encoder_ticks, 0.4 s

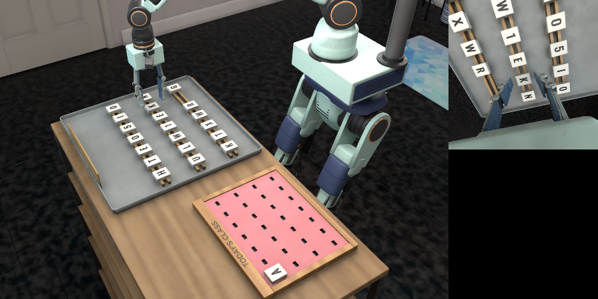R joints 30 48 3 87 -2 46 -116, 527 -260 78, 0 1 -100, 100 0 0, 58. Torso joints 405. Base. Camera 976 943 957, -38 -65 -66, -85 52 -1
2384,2589,2078,3035,2023,2574,724,58,405,0,0,2048

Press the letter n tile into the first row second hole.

2453,2646,2081,2940,2015,2608,660,58,405,0,0,2048
